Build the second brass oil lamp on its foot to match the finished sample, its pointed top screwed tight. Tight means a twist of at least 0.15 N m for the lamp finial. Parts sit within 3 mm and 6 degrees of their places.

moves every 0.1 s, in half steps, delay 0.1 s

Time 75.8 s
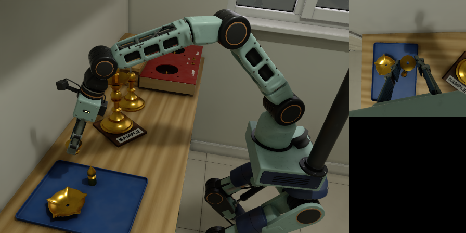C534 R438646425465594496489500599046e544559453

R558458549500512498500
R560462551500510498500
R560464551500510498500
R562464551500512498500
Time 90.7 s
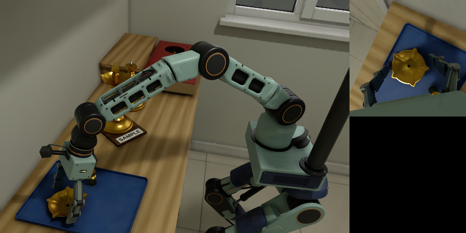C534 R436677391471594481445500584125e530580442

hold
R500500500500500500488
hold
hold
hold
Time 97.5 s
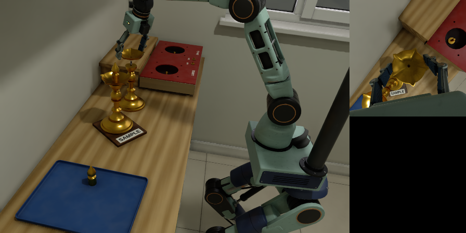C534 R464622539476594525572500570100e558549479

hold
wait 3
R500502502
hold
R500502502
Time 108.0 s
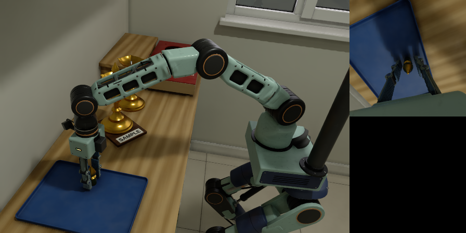C534 R450676416500600500528500596037e530580443

hold
hold
hold
hold
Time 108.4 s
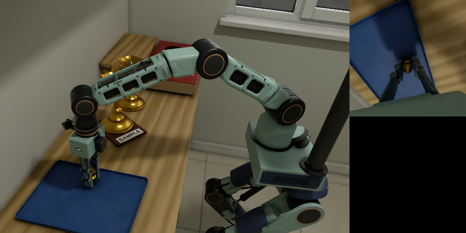C534 R450676416500600500528500596025e530580443

R500492498
R500482498
R500470498
R500462500500498500500
R500454502500490500500
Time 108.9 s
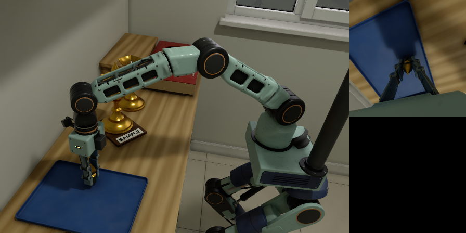C534 R450672416500600500528500596025e530579443

R500444504500482500500
R505434508500476500500
R507430511500470500500
R513428517500466500500
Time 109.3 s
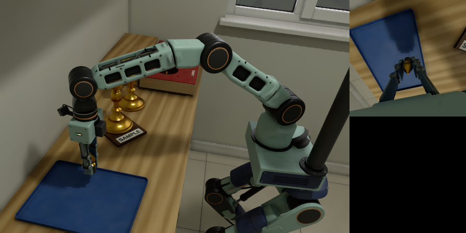C534 R451662416500600500519500598025e532575445

R520434522500466498500
R527442532500468498500
R531448540500468500500
R536454547500466500500
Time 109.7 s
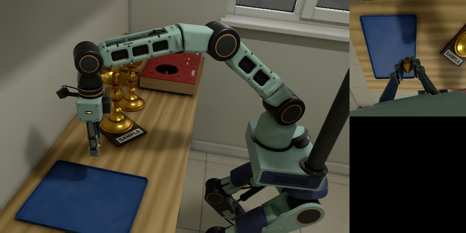C534 R455646422500600499490501600025e537567450

R538458551500466498500
R538462553500468498500
R538464551500468500500
R540464551502466500500
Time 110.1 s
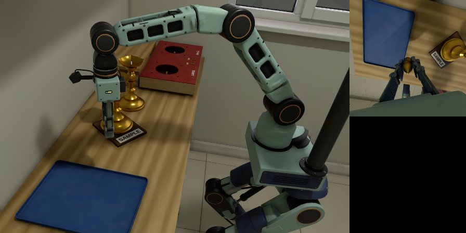C534 R463637433500600499465501594025e547556457

R542464551502466498500
R540464551500468498500
R536464551500468500500
R536464551500466500500
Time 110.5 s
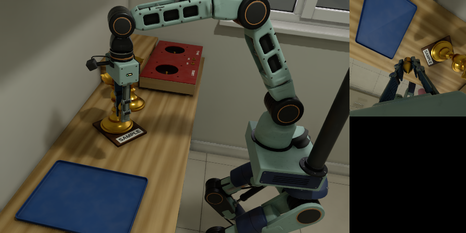C534 R472629444500600499442501582025e557548463

R538466551500466498500
R536464553502468498500
R535464555502468500500
R535464557500466500500
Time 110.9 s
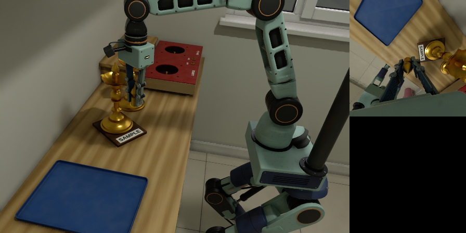C534 R480622456500600499424501564025e567543468

R535464559500466498500
R531466560502468498500
R525470560502468500500
R521472564500466500500
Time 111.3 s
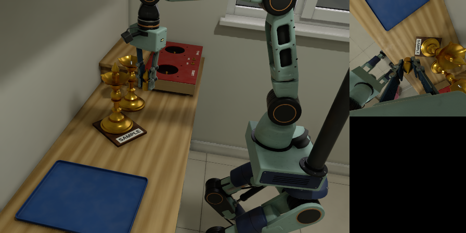C534 R488614468500600499410501543025e575540470

R518474569500466500500
R510476571502466498500
R504480570502468500500
R498486570500468500500
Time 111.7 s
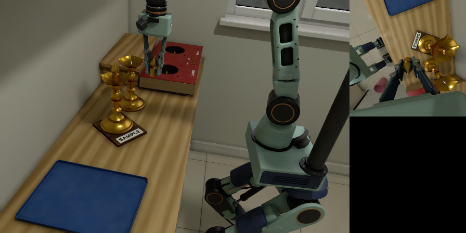C534 R491609481500600499402500521025e578539473

R492490571500468500500
R482494572502466500500
R475496568502466500500
R469500565500468500500
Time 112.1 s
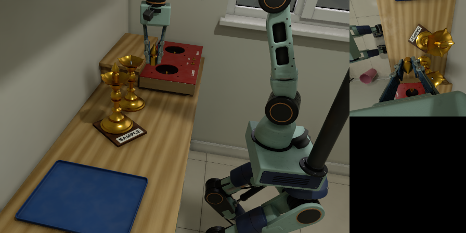C534 R489606499501600500400501493025e574541478

R465504561500468500500
R461506559500466502500
R463506557500466502500
R461508561502468502500
